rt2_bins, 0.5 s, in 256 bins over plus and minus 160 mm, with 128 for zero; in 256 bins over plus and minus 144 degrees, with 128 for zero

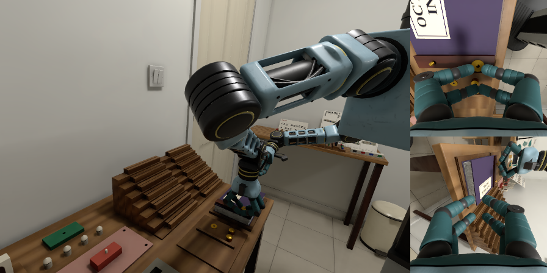R 406 32 90, -25 85 -47, -13 45 88, 12, tips 18 -14 131, 19 14 131, -19 14 131, -19 -14 131. L 257 258 48, 0 0 -100, -91 -42 1, 9, tips 19 11 110, 19 -14 110, -19 -6 108, -19 7 108. Base. Camera -101 684 454, 78 -56 -28, -56 -83 8

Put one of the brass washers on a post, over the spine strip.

0 128 128 128 128 128 128 227 128 128 128 128 128 128 128 128 128 128 128 128 129 129 125 128 128 128 222 128 133 129 128 120 131 128 124 129 128 133 129 128 128 128
